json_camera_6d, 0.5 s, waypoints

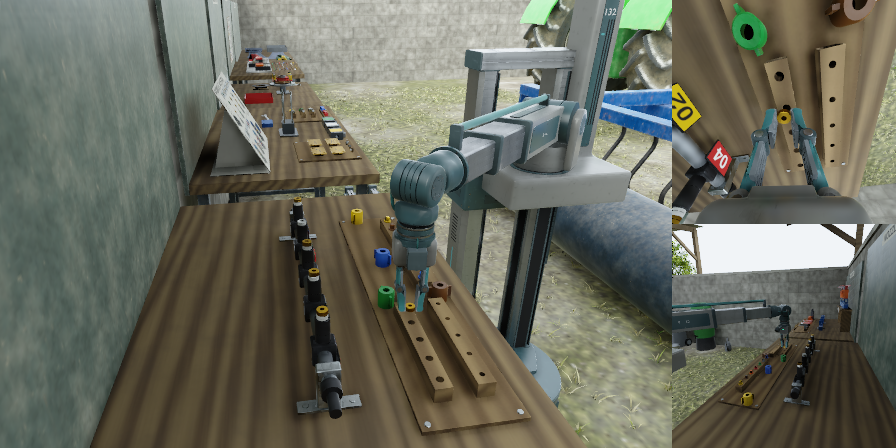R 136 141 863, 1 91 42, 100 0 -3, 18. Camera 568, -1 -91 -41
{"arm": {"position": [0.136, 0.141, 0.863], "rotation": [0.023, -0.416, 0.909, 1.000, 0.001, -0.025], "gripper": 0.018}}

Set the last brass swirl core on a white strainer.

{"arm": {"position": [0.072, 0.039, 0.897], "rotation": [0.307, -0.397, 0.865, 0.952, 0.118, -0.283], "gripper": 0.014}}
